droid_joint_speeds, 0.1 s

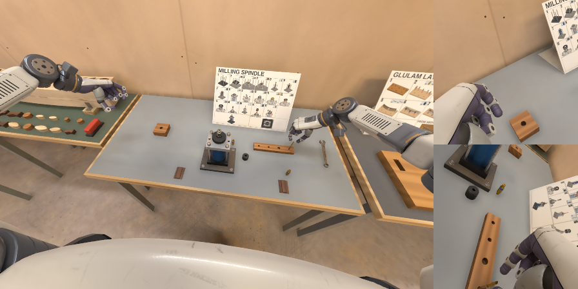R joints 75 46 -93 59 126 -59 -76, 627 -292 93, 0 0 -100, 26 97 0, 8, tips 15 30 125, 15 63 125, 6 44 74, -10 40 66, -22 39 60. L joints 83 77 -83 80 117 -56 -9, 570 454 257, -7 -39 -92, -99 17 0, 30, tips 16 -16 107, 16 -78 108, 6 -43 74, -10 -40 66, -22 -39 59. Torso joints 705. Camera 124 10 649, 61 8 -79, 13 -99 0

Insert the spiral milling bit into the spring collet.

[-0.19, -0.12, 0.07, -0.21, 0.01, 0.05, -0.16, 0.92, 0.000, 0.000, 0.000, 0.000, 0.000, 0.000, 0.000, 0.000, 0.000, 0.000, 0.000, 0.000, 0.000, 0.000, 0.000, 0.00, 0.00, 0.00, 0.00, 0.00, 0.00, 0.00, 0.69, 0.000, 0.000, 0.000, 0.000, 0.000, 0.000, 0.000, 0.000, 0.000, 0.000, 0.000, 0.000, 0.000, 0.000, 0.000, 0.001]
